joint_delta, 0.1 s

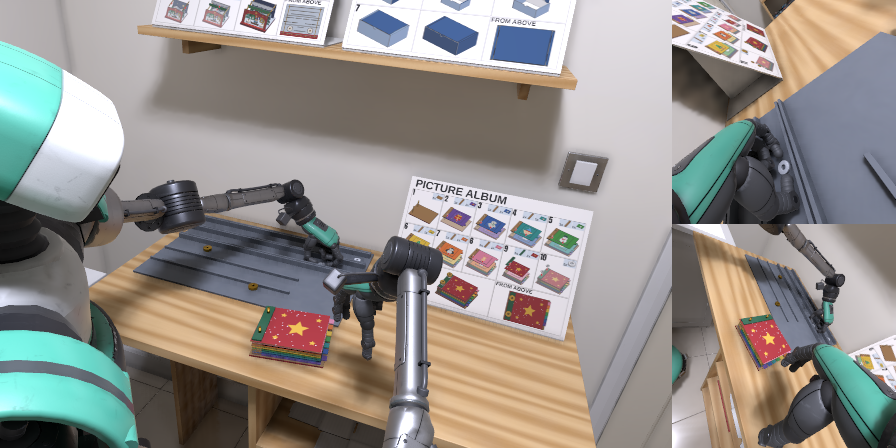R joints 75 27 -59 94 87 -79 -27, 481 19 168, -1 -2 -100, 6 100 -2, 86, tips 16 -4 124, 24 97 126, 6 97 125, -10 41 66, -21 39 60. L joints 70 39 -42 26 89 -66 -69, 632 453 2, 0 1 -100, -78 63 1, 12, tips 17 -28 107, 17 -66 107, 6 -44 74, -10 -40 67, -21 -39 60. Torso joints 241. Base. Camera 147 -502 679, 42 78 -45, 89 -44 8

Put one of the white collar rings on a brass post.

R501499500499500500500499t500500500i500500500m500500500r500500500l501500500 L505496499488498499494496t500498500i500505501m500500499r500501500l500500500 B500500500
